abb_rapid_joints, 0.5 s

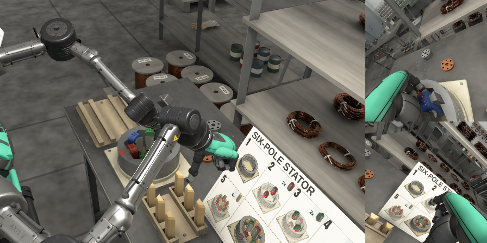R joints 96 74 -68 106 76 -78 31, 535 -338 1074, 0 0 -100, 100 0 0, 72, tips 15 -12 123, 15 106 124, 6 44 75, -10 40 66, -21 39 59. L joints 109 2 -108 80 69 -87 108, 552 -50 920, -1 3 -100, -87 -49 0, 20, tips 15 -23 124, 15 -71 125, 7 -45 63, -10 -42 56, -22 -41 51. Torso joints 231. Camera 132 -879 1742, 39 68 -62, 88 -47 4
T_ROB_R: MoveAbsJ [96.3,74.3,-67.8,106.2,76.2,-78.2,31.1], vmax, fine, tool0;
T_ROB_R: g_MoveTo 71.9;
T_ROB_R: Set_thumb [15.1,-12.3,123.0];
T_ROB_R: Set_index [15.4,105.5,123.8];
T_ROB_R: Set_middle [5.9,43.7,74.6];
T_ROB_R: Set_ring [-9.7,39.8,66.3];
T_ROB_R: Set_little [-21.5,38.9,59.5];
T_ROB_L: MoveAbsJ [109.0,2.5,-108.2,80.1,68.7,-86.7,108.3], vmax, fine, tool0;
T_ROB_L: g_MoveTo 20.3;
T_ROB_L: Set_thumb [15.4,-22.8,124.4];
T_ROB_L: Set_index [14.9,-71.2,125.4];
T_ROB_L: Set_middle [6.6,-44.9,63.0];
T_ROB_L: Set_ring [-10.1,-42.4,56.1];
T_ROB_L: Set_little [-21.7,-41.5,50.9];
Set_torso [231.1];

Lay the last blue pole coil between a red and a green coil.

T_ROB_R: MoveAbsJ [96.2,74.4,-67.8,106.3,76.2,-78.2,31.1], vmax, fine, tool0;
T_ROB_R: g_MoveTo 71.5;
T_ROB_R: Set_thumb [14.9,-11.9,123.1];
T_ROB_R: Set_index [15.7,105.6,124.2];
T_ROB_R: Set_middle [5.8,42.9,75.1];
T_ROB_R: Set_ring [-9.8,39.8,66.2];
T_ROB_R: Set_little [-20.6,39.1,59.2];
T_ROB_L: MoveAbsJ [106.0,1.7,-110.6,79.3,66.5,-84.4,110.3], vmax, fine, tool0;
T_ROB_L: g_MoveTo 4.8;
T_ROB_L: Set_thumb [17.4,-47.7,117.2];
T_ROB_L: Set_index [18.3,-46.8,118.2];
T_ROB_L: Set_middle [6.7,-44.3,62.9];
T_ROB_L: Set_ring [-10.6,-41.9,56.5];
T_ROB_L: Set_little [-20.9,-40.6,51.5];
